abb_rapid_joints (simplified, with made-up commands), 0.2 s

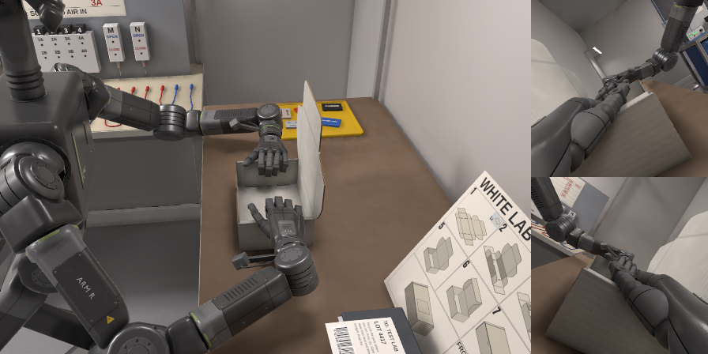R joints 38 41 -32 87 122 -67 -68, 465 -126 28, -3 65 -76, 15 75 64, 0, tips 65 95 80, 23 80 105, 5 84 111, -13 78 106, -32 69 91. L joints 51 27 -39 68 120 -83 -74, 485 69 29, -19 -61 -77, 7 77 -63, 0, tips 66 -96 79, 22 -56 86, 5 -56 86, -12 -54 85, -30 -55 81. Torso joints 275. Base. Camera 302 -920 720, 15 82 -56, 98 -20 -1
T_ROB_R: MoveAbsJ [37.8,40.9,-32.5,86.5,122.3,-67.4,-67.5], v10, fine, tool0;
T_ROB_R: g_MoveTo 0.0;
T_ROB_R: Set_thumb [65.0,95.2,80.1];
T_ROB_R: Set_index [23.2,80.2,104.6];
T_ROB_R: Set_middle [5.0,83.8,111.2];
T_ROB_R: Set_ring [-13.0,78.0,105.9];
T_ROB_R: Set_little [-31.6,68.8,91.4];
T_ROB_L: MoveAbsJ [50.9,26.7,-38.9,67.5,120.5,-83.1,-74.3], v10, fine, tool0;
T_ROB_L: g_MoveTo 0.0;
T_ROB_L: Set_thumb [65.6,-96.2,78.9];
T_ROB_L: Set_index [22.5,-56.5,85.6];
T_ROB_L: Set_middle [5.0,-55.8,86.2];
T_ROB_L: Set_ring [-11.8,-54.3,85.1];
T_ROB_L: Set_little [-29.8,-54.9,81.3];
Set_torso [275.4];
Set_base [0.0,0.0,0.0];

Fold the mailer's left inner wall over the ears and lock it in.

T_ROB_R: MoveAbsJ [36.9,40.6,-32.2,86.1,122.3,-67.5,-69.5], v40, fine, tool0;
T_ROB_R: Set_thumb [69.4,90.3,83.5];
T_ROB_R: Set_index [23.0,80.9,104.5];
T_ROB_R: Set_middle [5.0,83.8,110.6];
T_ROB_R: Set_ring [-13.7,78.8,105.9];
T_ROB_R: Set_little [-31.4,69.3,91.2];
T_ROB_L: MoveAbsJ [50.8,27.1,-39.1,67.2,119.4,-82.9,-74.8], v40, fine, tool0;
T_ROB_L: Set_thumb [64.6,-95.4,80.0];
T_ROB_L: Set_index [22.4,-54.9,83.3];
T_ROB_L: Set_middle [5.0,-53.8,83.4];
T_ROB_L: Set_ring [-11.9,-53.3,83.9];
T_ROB_L: Set_little [-29.6,-54.5,81.0];
Set_base [-0.1,-0.1,0.0];
